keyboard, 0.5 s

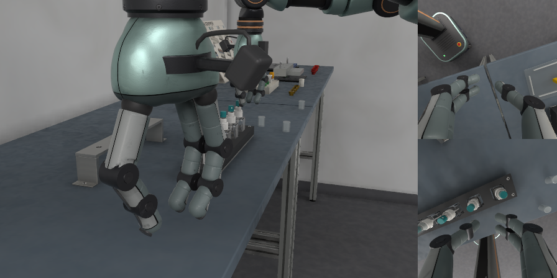R 92 197 1016, 0 100 1, 62 -1 78, 26, tips 0 -22 145, 12 21 147, -12 21 147. L -31 151 326, 0 100 0, -64 0 -77, 26, tips 0 22 146, 12 -21 146, -12 -21 147. Base. Camera 1164, 0 28 96, 100 0 0

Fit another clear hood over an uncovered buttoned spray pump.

R> d39 f31 w118
